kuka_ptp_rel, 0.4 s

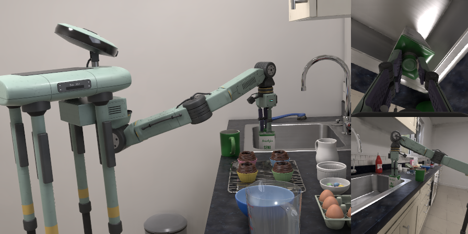R joints 58 107 -79 55 -82 109 -164, 776 -309 76, 0 0 -100, -28 -96 0, 25. Torso joints 582. Camera -572 -1568 485, 56 81 -18, 81 -58 -7

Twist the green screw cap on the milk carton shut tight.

GRIP(0.2)
